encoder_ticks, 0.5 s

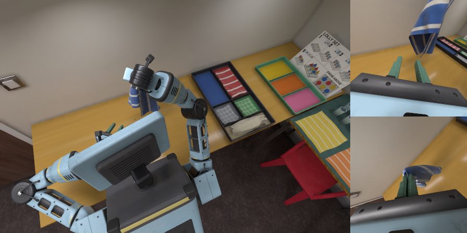R joints 160 15 -60 70 -105 115 85, 553 -119 1295, 65 0 -76, -44 -82 -37, 3. L joints 132 47 -78 139 -136 59 69, 488 46 1048, 73 -60 -32, -64 -77 -1, 35. Torso joints 292. Base. Camera 9 -39 1943, 41 -22 -89, -41 -91 4
3867,2224,1360,2842,851,3353,3011,3,3555,2585,1156,3633,500,2723,2832,35,292,0,0,2048

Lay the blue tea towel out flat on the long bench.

3861,2201,1349,2819,833,3327,3009,2,3604,2388,1139,3633,387,3069,3039,35,295,0,0,2048
